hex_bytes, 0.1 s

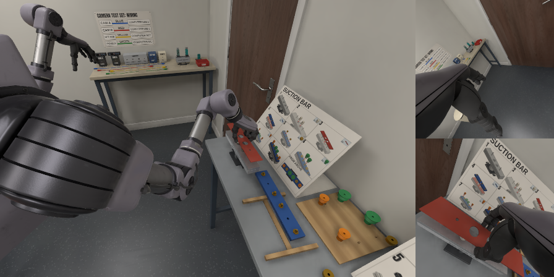R 154 503 640, 0 100 0, 96 0 26, 45, tips 15 16 124, 23 77 125, 5 77 125, -12 43 55, -28 40 51. L -555 276 896, 0 100 0, -35 0 -94, 96, tips 15 12 123, 26 -105 124, 5 -106 125, -16 -106 122, -40 -102 103. Base. Camera 623, 0 62 79, 100 -1 0

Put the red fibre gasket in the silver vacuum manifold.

80E800808800800800ADC800800800800800800800800800800800800800800800800800800800800800000800800800800800800800800800800800800800800800800800800
